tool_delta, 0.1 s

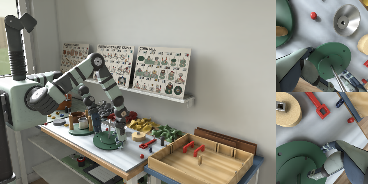R -127 605 1231, -50 71 49, 51 70 -50, 70, tips 12 -2 104, 20 81 105, 5 81 105, -8 34 55. L -208 569 1323, 66 33 -68, 23 -94 -24, 81, tips 12 26 93, 18 -109 90, 3 -108 93, -10 -107 91. Base. Camera 657, 0 25 97, 100 1 0

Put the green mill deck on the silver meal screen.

R500498499499498499497t500500500i500497501m500497501r500500500 L499504500497499500500t500499500i499503502m500500500r500501501 B500500500
